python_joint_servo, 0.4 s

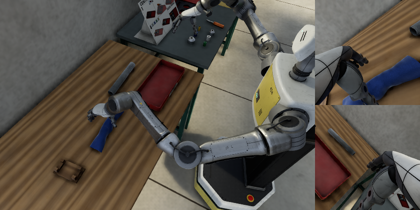R joints 46 87 -12 109 -98 87 -147, 539 -379 1068, 0 0 -100, 100 0 0, 104, tips 9 -10 133, 25 112 135, 7 113 135, -11 113 131. L joints 67 33 -47 68 49 -69 31, 855 174 877, 0 0 -100, -98 19 0, 104, tips 9 9 133, 25 -110 136, 7 -112 135, -11 -112 132. Torso joints 608. Base. Camera 534 756 1803, 7 -62 -78, -98 -17 5
right.servo_j([0.796, 1.516, -0.217, 1.905, -1.709, 1.520, -2.570])
right.gripper.move(0.104)
right.move_thumb(0.009, -0.010, 0.133)
right.move_index(0.025, 0.112, 0.135)
right.move_middle(0.007, 0.113, 0.135)
right.move_ring(-0.011, 0.113, 0.131)
left.servo_j([1.173, 0.578, -0.826, 1.192, 0.854, -1.201, 0.549])
left.gripper.move(0.104)
left.move_thumb(0.009, 0.009, 0.133)
left.move_index(0.025, -0.110, 0.136)
left.move_middle(0.007, -0.112, 0.135)
left.move_ring(-0.011, -0.112, 0.132)
torso.move(0.608)
base.move(0.000, 0.000, 0.000)

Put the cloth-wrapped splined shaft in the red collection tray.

left.servo_j([1.131, 0.575, -0.854, 1.204, 0.826, -1.154, 0.586])
left.gripper.move(0.075)
left.move_thumb(0.012, -0.008, 0.134)
left.move_index(0.025, -0.097, 0.135)
left.move_middle(0.007, -0.095, 0.135)
left.move_ring(-0.011, -0.095, 0.132)
